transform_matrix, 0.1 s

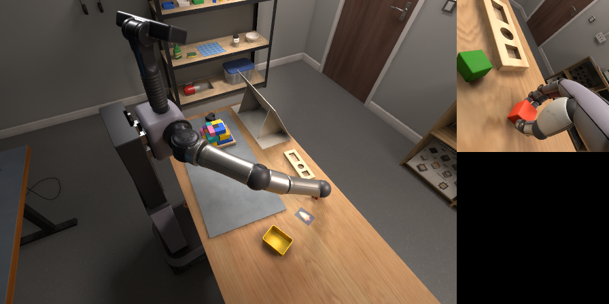R 548 -464 848, 0 0 -100, 94 34 0, 26, tips 12 19 105, 21 56 106, 6 57 105, -9 34 54. Base. Camera -98 -737 1820, 34 56 -76, 85 -53 -1
matrix: -0.339 0.941 -0.001 0.548 0.941 0.339 0.001 -0.464 0.001 -0.001 -1.000 0.848; gripper: 0.026; thumb: 0.012 0.019 0.105; index: 0.021 0.056 0.106; middle: 0.006 0.057 0.105; ring: -0.009 0.034 0.054
base: 0.000 0.000 0.000

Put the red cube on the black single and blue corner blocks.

matrix: -0.339 0.941 -0.001 0.548 0.941 0.339 0.001 -0.464 0.001 0.000 -1.000 0.848; gripper: 0.010; thumb: 0.015 0.047 0.095; index: 0.019 0.042 0.101; middle: 0.005 0.045 0.101; ring: -0.009 0.034 0.053
